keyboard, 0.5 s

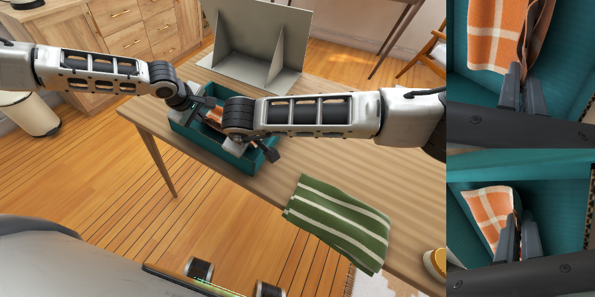R 61 422 347, 15 88 46, -51 47 -72, 4. L -62 423 434, 32 88 35, -51 47 -72, 5. Base. Head 17 53. Camera 462, 0 80 60, 100 0 0

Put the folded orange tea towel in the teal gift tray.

R> a3 f3 s4 x2 L> a3 f3 s4 x1
